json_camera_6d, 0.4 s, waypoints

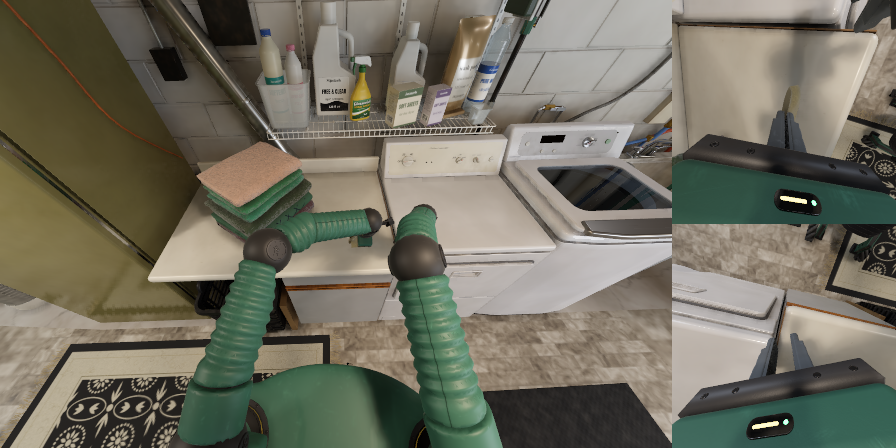R 266 111 892, 2 52 86, -89 40 -23, 24. L 101 50 899, 1 23 97, 0 97 -23, 3. Base. Head 4 49. Camera 836, -2 -65 -76
{"right": {"position": [0.266, 0.111, 0.892], "rotation": [0.463, 0.754, -0.466, -0.886, 0.405, -0.226], "gripper": 0.024}, "left": {"position": [0.101, 0.050, 0.899], "rotation": [1.000, -0.004, -0.012, 0.002, 0.974, -0.226], "gripper": 0.003}, "base": [0.000, 0.000, 0.000], "head": [0.070, 0.857]}

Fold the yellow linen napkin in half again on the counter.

{"right": {"position": [0.266, 0.111, 0.892], "rotation": [0.463, 0.754, -0.466, -0.886, 0.405, -0.226], "gripper": 0.024}, "left": {"position": [0.101, 0.047, 0.930], "rotation": [1.000, -0.001, -0.017, 0.001, 1.000, 0.003], "gripper": 0.001}, "base": [0.000, 0.000, 0.000], "head": [0.070, 0.857]}
